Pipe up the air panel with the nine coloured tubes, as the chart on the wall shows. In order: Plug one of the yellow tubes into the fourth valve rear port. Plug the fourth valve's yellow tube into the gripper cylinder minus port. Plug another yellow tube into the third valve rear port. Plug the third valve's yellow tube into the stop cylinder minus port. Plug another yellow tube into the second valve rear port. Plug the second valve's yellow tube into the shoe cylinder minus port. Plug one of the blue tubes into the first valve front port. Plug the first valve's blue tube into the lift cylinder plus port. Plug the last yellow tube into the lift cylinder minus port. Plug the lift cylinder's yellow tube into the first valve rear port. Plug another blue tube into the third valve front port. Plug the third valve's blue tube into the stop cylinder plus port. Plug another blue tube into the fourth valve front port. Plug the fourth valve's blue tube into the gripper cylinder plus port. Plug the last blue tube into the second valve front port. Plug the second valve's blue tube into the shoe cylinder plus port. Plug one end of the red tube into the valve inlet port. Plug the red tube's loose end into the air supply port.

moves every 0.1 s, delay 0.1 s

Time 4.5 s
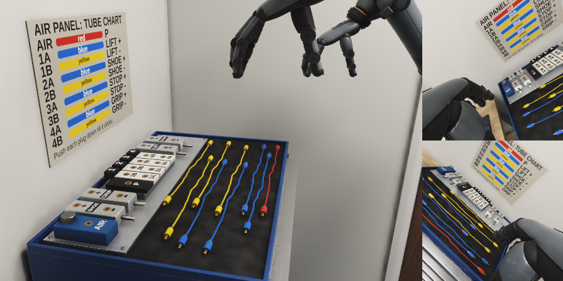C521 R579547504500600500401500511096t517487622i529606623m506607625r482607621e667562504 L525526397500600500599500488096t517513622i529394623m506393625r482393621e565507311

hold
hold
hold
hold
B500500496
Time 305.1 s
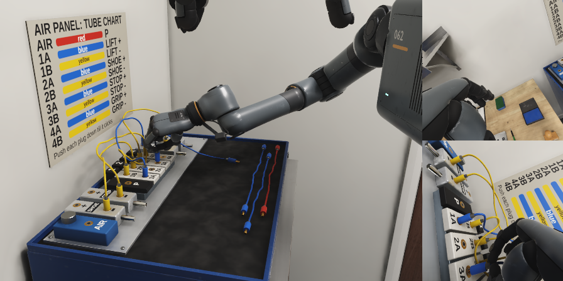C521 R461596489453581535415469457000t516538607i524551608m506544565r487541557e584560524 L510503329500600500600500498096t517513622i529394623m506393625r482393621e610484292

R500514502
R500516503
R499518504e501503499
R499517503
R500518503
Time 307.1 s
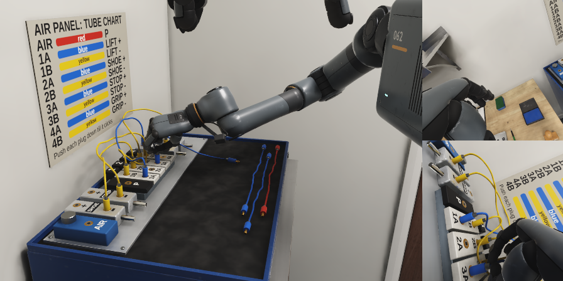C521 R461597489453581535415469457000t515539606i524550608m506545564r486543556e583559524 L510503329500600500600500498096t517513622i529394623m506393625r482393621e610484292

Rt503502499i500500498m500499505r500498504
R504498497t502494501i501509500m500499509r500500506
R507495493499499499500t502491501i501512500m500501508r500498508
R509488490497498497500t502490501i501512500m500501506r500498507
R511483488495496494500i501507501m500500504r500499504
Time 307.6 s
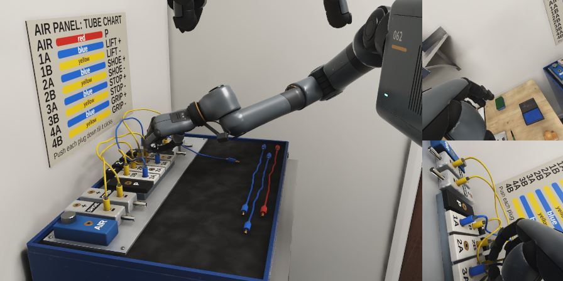C521 R463595487454582533415470457002t517533607i525559608m506544572r487541563e584559525 L509503329500600500600500498096t517513622i529394623m506393625r482393621e610484292

R514476486493494490500t500498501i500502501r500500502
R518474486490491487500r500500501
R523482493490488483500t500501500
R526492501490486481500
R527498506491485481500
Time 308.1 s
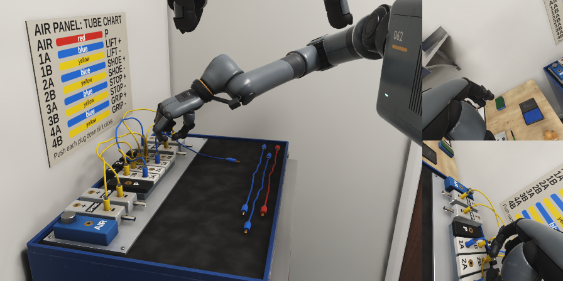C521 R473585481471595514417482447007t517530608i525563609m506544575r487540567e583539534 L510503329500600500600500498096t517513622i529394623m506393625r482393621e610484292

R526501509491486482500e504460506
R526502509491486481500e502480502
R528502509492484480500e498492500
R529501509492481481500e496503499
R530502509494478482500e493511498
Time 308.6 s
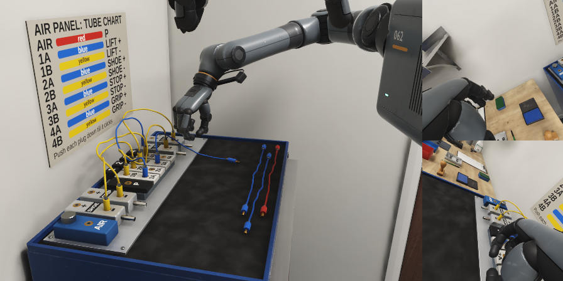C521 R490585484504600494431499427007t517530607i525563609m506544575r487540567e584521537 L510503329500600500600500498096t517513622i529394623m506393625r482393621e610484292

R529502508496475485500e489511497
R527502506499473489500e487512496
R525503505501473492500e488512496
R525503505502472493500e488510496
R525502505502472493500e489509496
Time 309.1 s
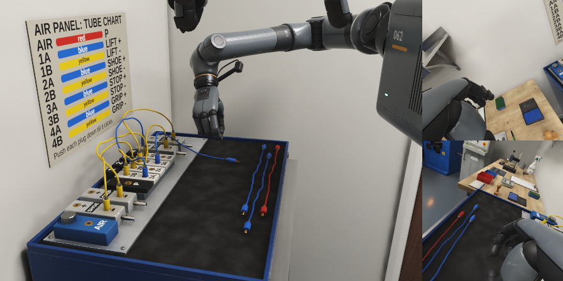C521 R506586488529596499474507404007t517530607i525563609m506544575r487540567e580526536 L510503329500600500600500498096t517513622i529394623m506393625r482393621e610484292

R525502505502472493500e489507496
R525503505502472494500e489504496
R524503505502472494500e489502496
R519503504502472495500
R512504501501471497500
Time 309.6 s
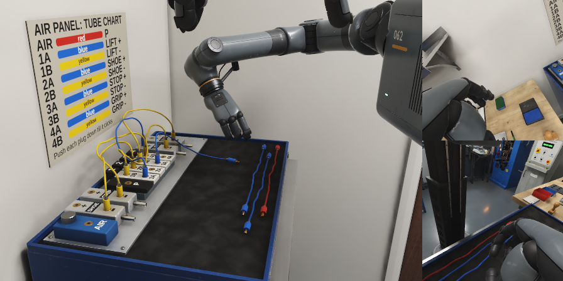C521 R520587491535592520527510404007t517530607i525563609m506544575r487540567e575528534 L510503329500600500600500498096t517513622i529394623m506393625r482393621e610484292

R505504499501471499500
R502504499501472500500e483501493
R501504499500474500500e483489495
R501503499500477500500e486488496
R501502499500482500500
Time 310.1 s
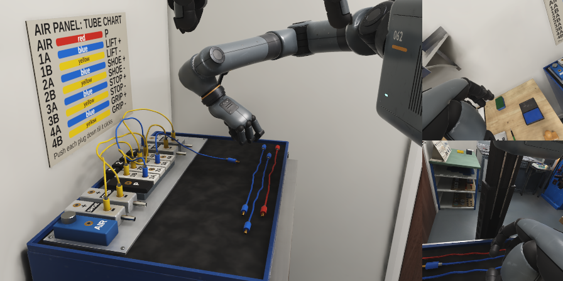C521 R522589491522591535572510431007t517530607i525563609m506544575r487540567e566529531 L510503329500600500600500498096t517513622i529394623m506393625r482393621e610484292

R501502499500487500500e493496497
R501502500500492500500
R500500501500496501500
hold
hold
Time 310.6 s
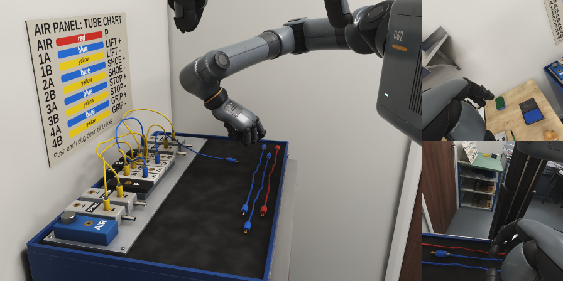C521 R522590491515591539583510445007t517530607i525563609m506544575r487540567e563527529 L510503329500600500600500498096t517513622i529394623m506393625r482393621e610484292

hold
R499500501500505500500
R497501504500511500500
R495501507500516499500
R494501509500520499500
R493500511500524500500
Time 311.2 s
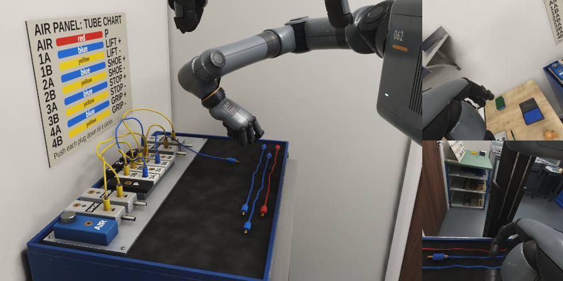C521 R521590493521591536574510433007t517530607i525563609m506544575r487540567e564526530 L510503329500600500600500498096t517513622i529394623m506393625r482393621e610484292

R492500512500527500500
R492501512500528500500
R491501512500529500500e512489506
R492501513500528500500
R492500513500528500500
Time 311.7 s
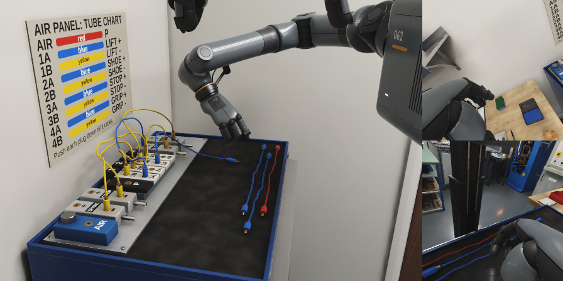C521 R517590498536591522532510406007t517530607i525563609m506544575r487540567e570523533 L510503329500600500600500498096t517513622i529394623m506393625r482393621e610484292

R493500513500528500500
R493501513500528500500
R492501514500529500500
R493501513500528500500
R494504512500527500500
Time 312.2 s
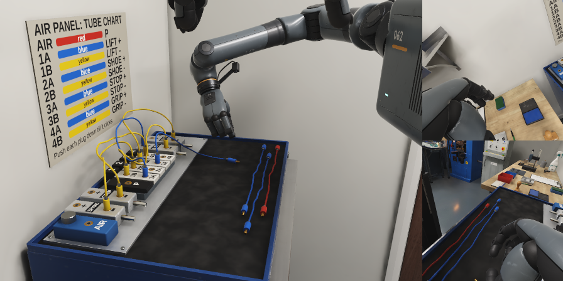C521 R513590505542591500478510403007t517530607i525563609m506544575r487540567e578518536 L510503329500600500600500498096t517513622i529394623m506393625r482393621e610484292

R494509511500526500500
R497521507500523500500
R500531503500519500500
R500530501500514500500
R500524500500510500500
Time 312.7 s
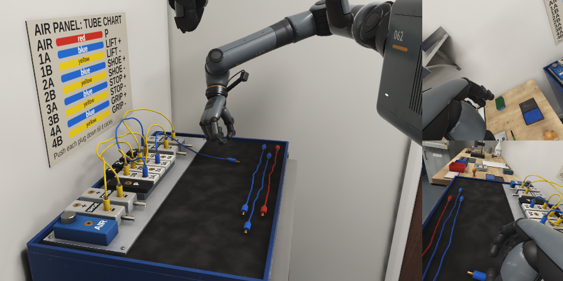C521 R511599510537591482437510423007t517530607i525563609m506544575r487540567e584515537 L510503329500600500600500498096t517513622i529394623m506393625r482393621e610484292

R501513500
R501504500501501501500
hold
hold
R504505497500502501500e501495500
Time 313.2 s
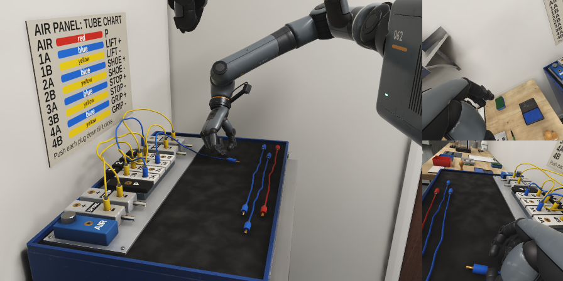C521 R511606510535591479430511429007t517530607i525563609m506544575r487540567e584517537 L510503329500600500600500498096t517513622i529394623m506393625r482393621e610484292

R508511495500503501500
R507512496500502501500
R504510497500502500500
R501508498
R500508499
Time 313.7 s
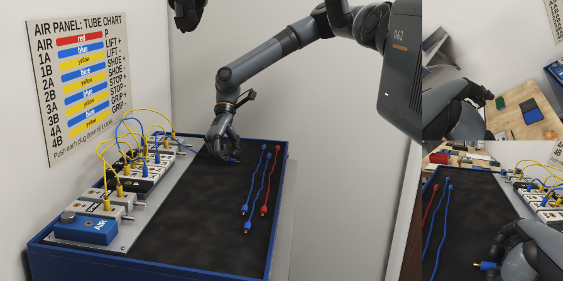C521 R513610508533592478427510432007t517530607i525563609m506544575r487540567e585516537 L510503329500600500600500498096t517513622i529394623m506393625r482393621e610484292

R500505500
hold
hold
Rt500501500i500497500
R500501500t500504500i500495500
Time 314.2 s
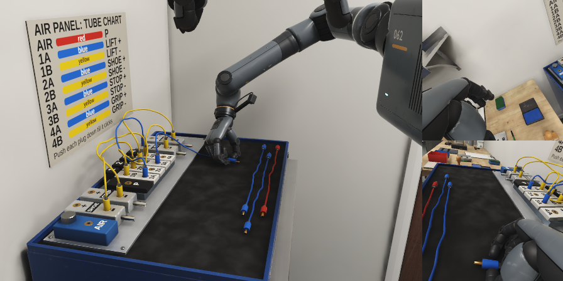C521 R513613508533592478427510432007t517530607i525563609m506544575r487540567e585518537 L510503329500600500600500498096t517513622i529394623m506393625r482393621e610484292

Ri500495500
Ri500495499
Rt500498500i500499499
Rt500500499i500498498m500500499r500500499
Rt500502499i500497498m500500497r500500497
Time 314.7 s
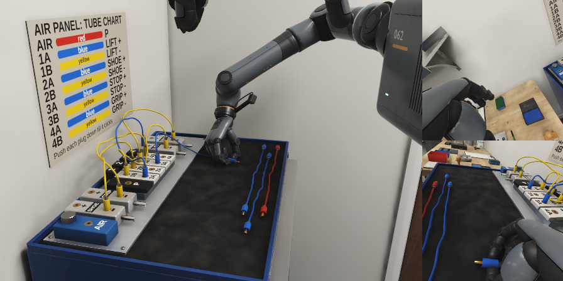C521 R513613508533592478427510432002t518533607i525558609m506544575r487540567e585518537 L510503329500600500600500498096t517513622i529394623m506393625r482393621e610484292

hold
R500497500i500497499m500500497r500500497
R500494500t500503499i500497499m500500497r500500497
R500493500i500498500m500500497r500500497
R500492500t501502500m500500497
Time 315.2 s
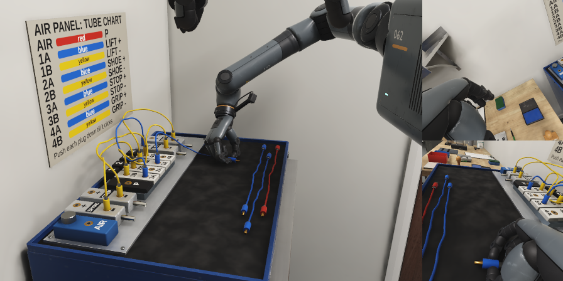C521 R513612508533592478427510432001t517533607i525557608m506544571r487540563e585517537 L510503329500600500600500498096t517513622i529394623m506393625r482393621e610484292

R500487500r500501498
R500484500r500501499
R500485501r500501500
R500487500
R500493500
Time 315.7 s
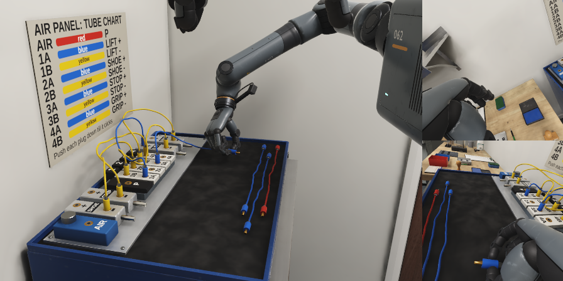C521 R513605508533592478427510432002t517533607i525557609m506544568r487541560e587513537 L510503329500600500600500498096t517513622i529394623m506393625r482393621e610484292

R500498500
hold
hold
R494489504501499501500t500503499i500497499
R488477507501499502500m500500499r500500499
R481467511502499503500t501504498i500496498
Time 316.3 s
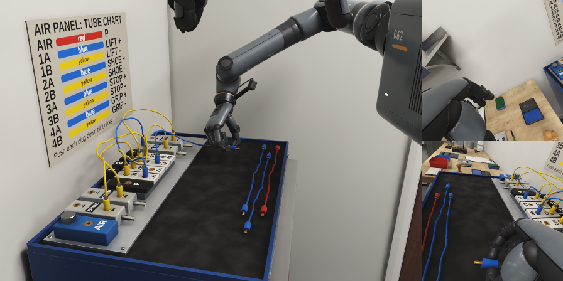C521 R512601509533592478427510432001t517533607i525557609m506544568r487541561e587511537 L510503329500600500600500498096t517513622i529394623m506393625r482393621e610484292

R475463515503499505500m500500498r500500498
R465468521504499508500
R458477525505498511500
R453483527506498513500
R452487528507499515500r500501500
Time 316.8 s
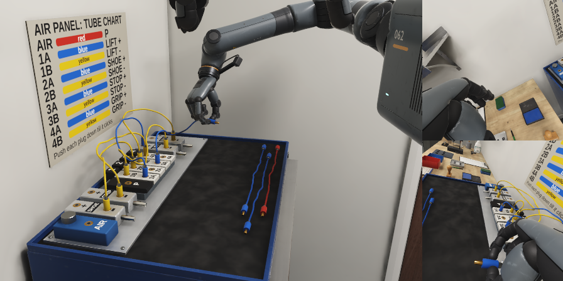C521 R496584518521597485428505431001t517533607i525556609m506544566r487541559e584511537 L510503329500600500600500498096t517513622i529394623m506393625r482393621e610484292

R454489527508499519500t501505498i500495498m500501499r500501499e484509497
R456489526510499522500t501506498m500501498r500501498
R460490523511499524500t501507498i500494497
R464491521511499525500t501507497i500493496m500500498
R467493521510500525500t501508497i499492496
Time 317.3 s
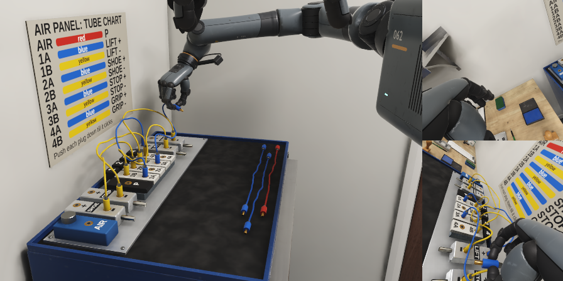C521 R470578534486599501431491428000t517534607i525556609m506545565r486542557e576517535 L510503329500600500600500498096t517513622i529394623m506393625r482393621e610484292

R470496519510500525500
R479507513509500522500
R489517507507500519500
R496523503506500516500e510515501
R500525501506501514500e510517501
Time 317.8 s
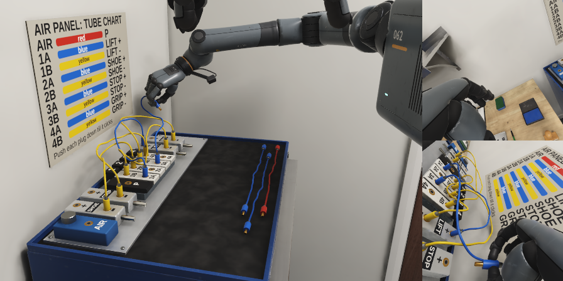C521 R456578543448584517438477425000t516534607i525555609m506545564r486542557e577524535 L510503329500600500600500498096t517513622i529394623m506393625r482393621e610484292

R501525500505501514500t503507497i500494497e509524500
R501526500505500513500t503506497i500495497e510532497
R500522500505500512500t503503499i500497499e510534494
R499519499504501510500t501504499i499496498m500500501e507530493
R497511494502501506500r500500501
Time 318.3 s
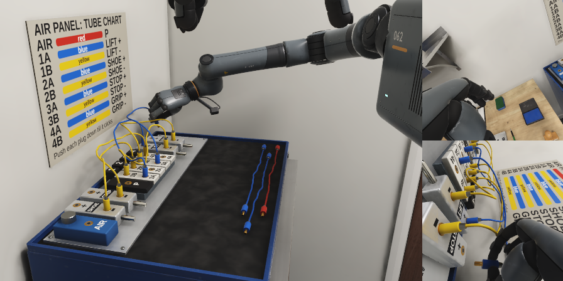C521 R455591543429566525445471422000t517533607i525556609m506545564r486542557e582538534 L510503329500600500600500498096t517513622i529394623m506393625r482393621e610484292

R496503488m500500502
R495499486
R495499487
R497500492
R499500497
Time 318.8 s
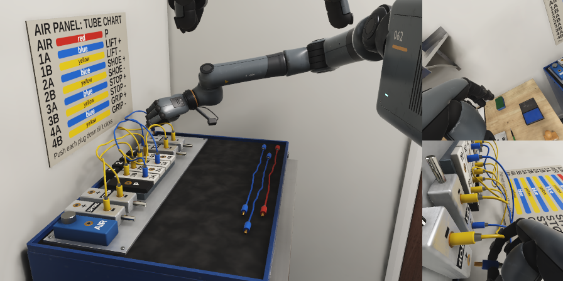C521 R452594538426562527446470422001t516533608i525556609m506545565r487542558e582541533 L510503329500600500600500498096t517513622i529394623m506393625r482393621e610484292

hold
hold
hold
hold
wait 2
R499503500500500501500i500495498
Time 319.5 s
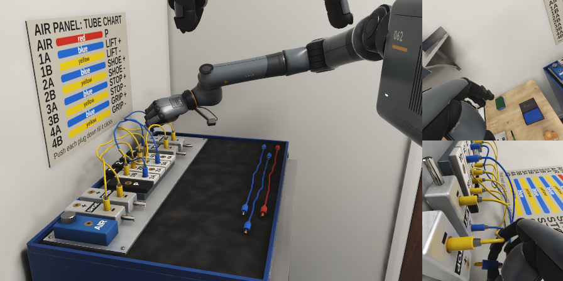C521 R452594537426562527446469422001t516533608i525556609m506545566r487542558e582541533 L510503329500600500600500498096t517513622i529394623m506393625r482393621e610484292

R498506499500500502500t502506497i500495497
R498506499m500500499
R498503500i500495497r500500499
R498501501m500500498
R499501500
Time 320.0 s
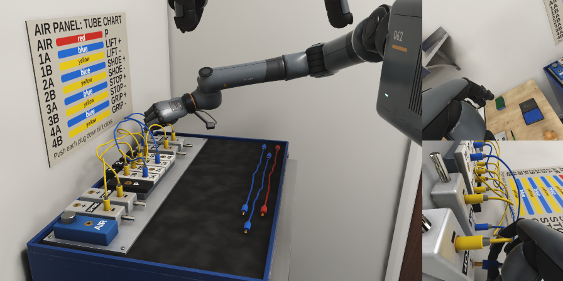C521 R451596537425561527447469422000t516533608i525555609m506545565r487542558e581545532 L510503329500600500600500498096t517513622i529394623m506393625r482393621e610484292

R498502500
R498502500
R498502500
R498502500
R501501499
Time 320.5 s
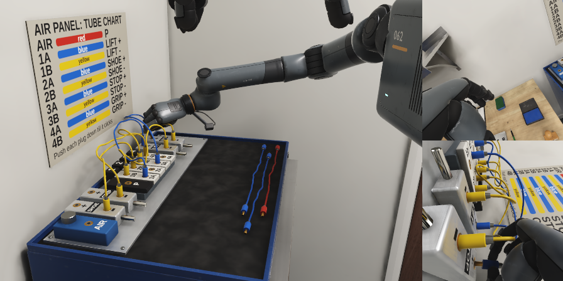C521 R450597537425561526447469421000t516533608i525555609m506545564r486542557e580546531 L510503329500600500600500498096t517513622i529394623m506393625r482393621e610484292

R504501498
R505502498t502507498i500494497
R505502498t502508497i499493496
R505502498t502509497i499492496
R504504499t503510496i499491495
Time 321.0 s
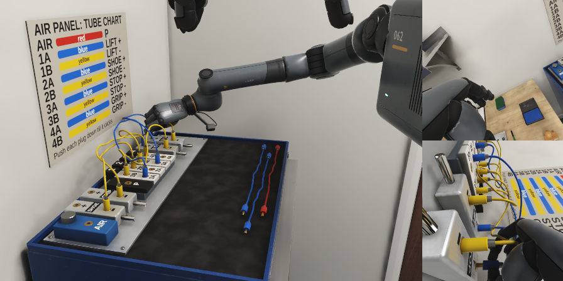C521 R451597536425561527447469421000t516533608i525555609m506545564r486542557e582545531 L510503329500600500600500498096t517513622i529394623m506393625r482393621e610484292

R503506499t503511495i499490494
R502507499i499489494
R501506500t504511495
hold
hold
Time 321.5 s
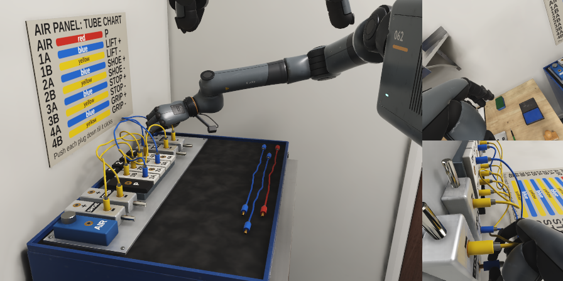C521 R452599536425560527447468421000t514534608i525555610m506545564r486542557e582546531 L510503329500600500600500498096t517513622i529394623m506393625r482393621e610484292

R500502500
R500500500t504508496i499493495m500500502r500500502
Rt504502499i500501498m500499507r500498506
R500499500t503497500i500506499r500498508
R500498499498499497500i501506500m500500506r500499506
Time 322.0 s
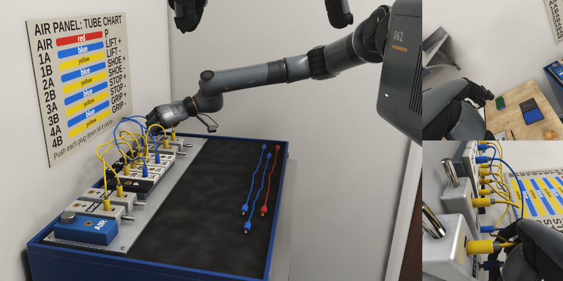C521 R452599536425561527447469421000t514534608i525556609m506544566r487542559e582546531 L510503329500600500600500498096t517513622i529394623m506393625r482393621e610484292

R499496499496498494500t502497500i500506500m500500506r500500506
R498493500494498491500i500502500r500500503e488480504
R498492501493499489500e486476504
R497491502493499489500
R498491502493498489500
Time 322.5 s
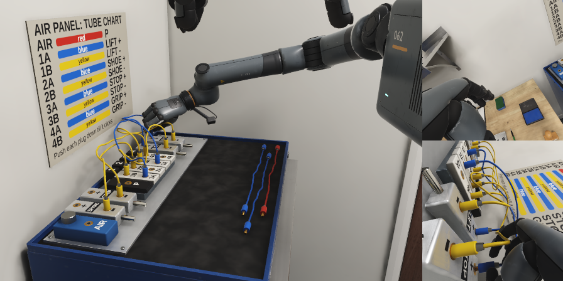C521 R452596536433571520444469423006t518531608i525562609m506543575r487540567e578538533 L510503329500600500600500498096t517513622i529394623m506393625r482393621e610484292

R498493501494498491500
R499495501496499494500
hold
R500499500500500499500
hold
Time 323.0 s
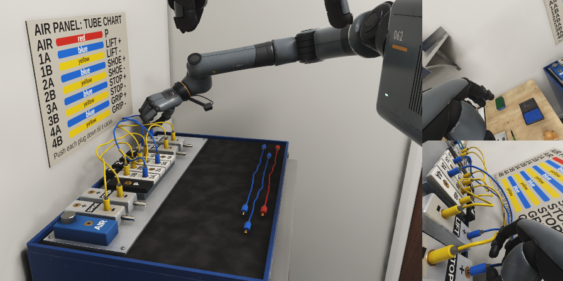C521 R452593536443581511441469425006t518530608i525562609m506544575r487540567e573534532 L510503329500600500600500498096t517513622i529394623m506393625r482393621e610484292

hold
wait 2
R499500501500501500500t500506500i500495500
R499501502
hold
R500501500t500498500i500495500
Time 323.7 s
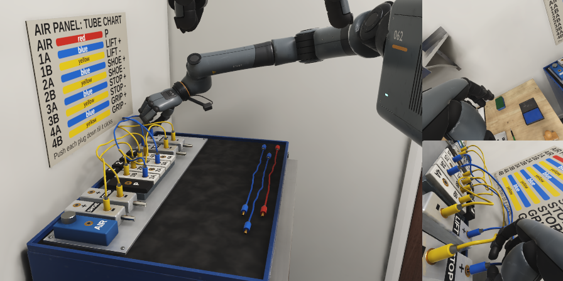C521 R451593537443581512441470425000t517535608i525558609m506544575r487540567e573534532 L510503329500600500600500498096t517513622i529394623m506393625r482393621e610484292

R500502500i500495500
hold
Ri500495500
Ri500495500
R500502500t500503499i500499499
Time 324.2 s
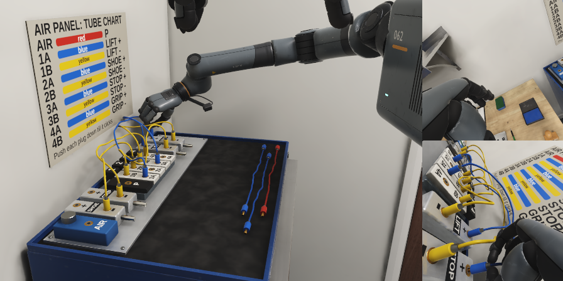C521 R451594537443581512441469425000t517532608i524552609m506544575r487540567e573535532 L510503329500600500600500498096t517513622i529394623m506393625r482393621e610484292

R500502500t501509497i500495496m500500498r500500498
Rt501514494i499491493m500500497r500500497
Rt502515494i499489493
Rm500500497r500500497
R500501500m500500497r500500497
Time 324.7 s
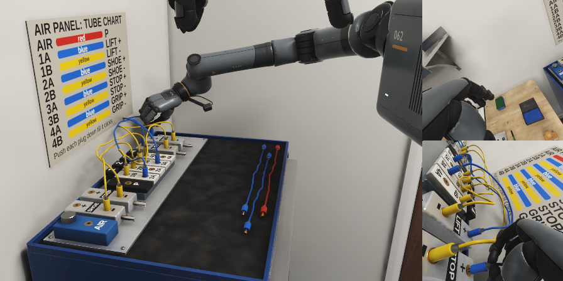C521 R451594537443581512441469426000t516536607i524551608m506544572r487541564e573535532 L510503329500600500600500498096t517513622i529394623m506393625r482393621e610484292

Rm500500497
Ri499489493m500500497r500500497
hold
Rm500500497r500500497
R499501499
R500503499m500500497r500501497
R500506499m500500497
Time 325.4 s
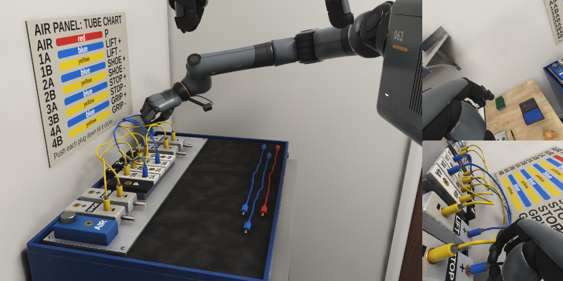C521 R451594537443581512441469426000t516537607i524550608m506544566r487541559e573535532 L510503329500600500600500498096t517513622i529394623m506393625r482393621e610484292

R501509500m500501498
R500512501r500501499
R500515501m500501499
R499517502
R499518503
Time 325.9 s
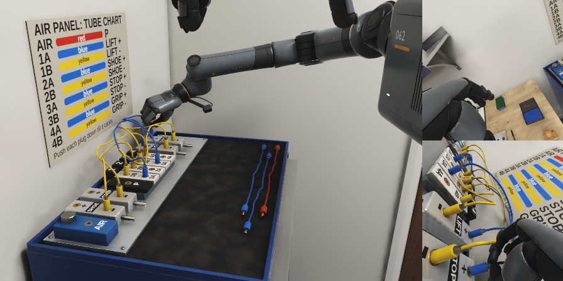C521 R451595536443581512441469426000t515538606i524550608m506545564r487542557e572536531 L510503329499600500600501498096t517513622i529394623m506393625r482393621e610484292

R499517502
R500518502
hold
hold
R500514502
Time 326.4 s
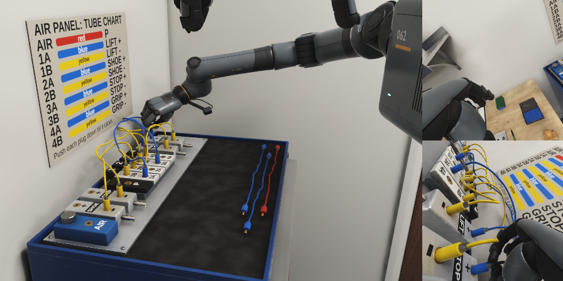C521 R451596536442581512441469426000t514539605i524551607m506545563r486542556e572537531 L511503328499600500600501498096t517513622i529394623m506393625r482393621e610484292

R500510502
R500506501
R500502501
R500499501e499495502
R500498501
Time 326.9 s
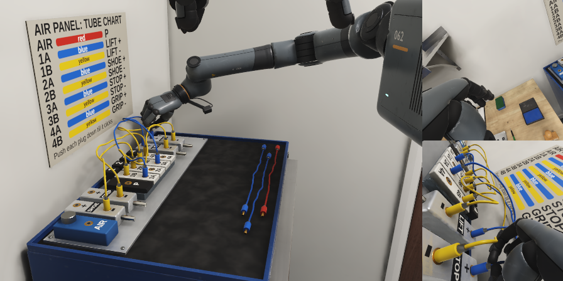C521 R451596536443582512441469425000t515539606i524550608m506545563r486542556e572536531 L510503329500600500600500498096t517513622i529394623m506393625r482393621e610484292

R500498501r500501500
Rt504508497i499491495
Rt503505498i499494497
hold
Rt503506498i499493496
Ri499494496m500500501
